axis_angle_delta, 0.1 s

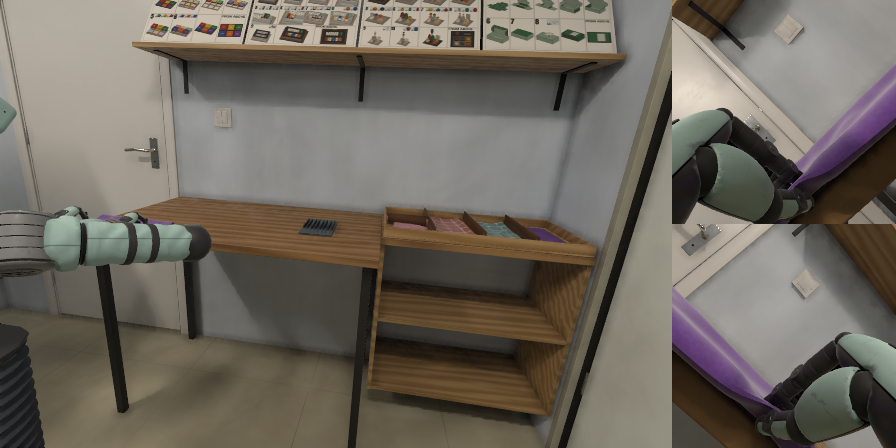R 614 -99 818, 74 0 -67, 67 0 74, 4, tips 12 29 106, 16 46 106, 4 46 107. L 615 98 818, 74 0 -67, -67 0 -74, 5, tips 13 -28 105, 17 -45 106, 3 -46 107. Base. Camera -296 -846 1158, 95 13 -27, 15 -99 6

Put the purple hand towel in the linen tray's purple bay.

right position: 0.2 0.0 0.3; rotation: -0.02 1.00 0.01 0.6; gripper: 0.0; thumb: 0.2 2.0 -0.7; index: 0.0 -1.4 -0.5; middle: 0.0 -0.9 -0.4
left position: 0.1 0.0 0.3; rotation: 0.17 0.89 0.41 0.1; gripper: 0.0; thumb: 0.2 -1.8 -0.6; index: -0.1 1.3 -0.5; middle: 0.1 0.9 -0.5
base: 0.0 0.0 0.0
